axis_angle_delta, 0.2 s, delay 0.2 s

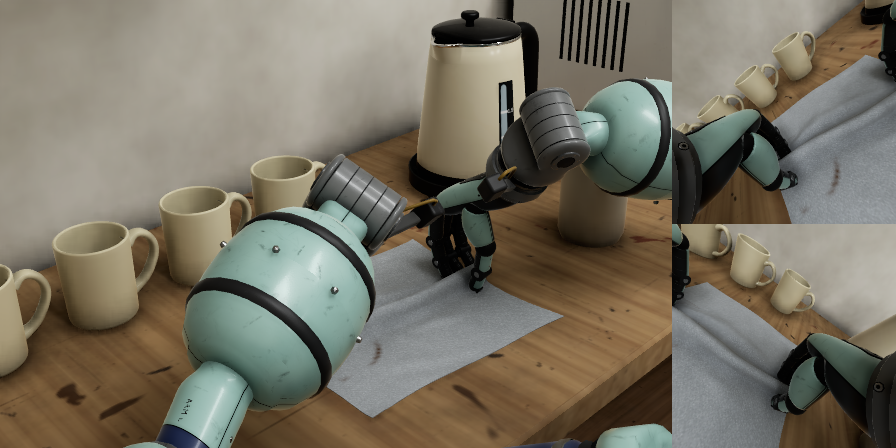R 554 -146 15, 0 0 -100, 100 -7 0, 24, tips 15 24 125, 21 64 125, 4 63 125, -12 60 122. L 571 64 15, 0 0 -100, -100 7 0, 23, tips 14 -22 125, 21 -60 126, 4 -60 125, -12 -60 122. Camera -15 519 514, 68 -58 -45, -66 -75 -4

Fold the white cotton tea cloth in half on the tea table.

right position: 0.1 0.0 -0.5; rotation: -0.60 0.80 -0.02 0.3; gripper: 0.8; thumb: 0.1 1.0 -0.1; index: 0.0 -0.8 0.0; middle: 0.0 -0.8 0.1; ring: 0.0 -0.9 0.0
left position: 0.2 0.0 -0.5; rotation: 0.55 -0.80 0.25 0.2; gripper: 0.4; thumb: 0.0 -1.2 -0.1; index: 0.0 0.9 0.0; middle: 0.0 0.8 0.0; ring: 0.0 0.8 0.0
